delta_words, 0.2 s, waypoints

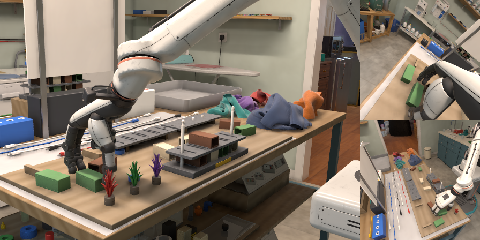R -192 334 893, -1 100 0, -75 -1 66, 90, tips 21 11 176, 34 122 178, 9 122 178, -14 57 94, -30 55 85. Base. Camera 1233, 1 23 97, 100 -3 0

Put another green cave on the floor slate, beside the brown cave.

R right 0 cw 1 close 4t500504500i500498500m500497500r500500500l500501500 B500501500
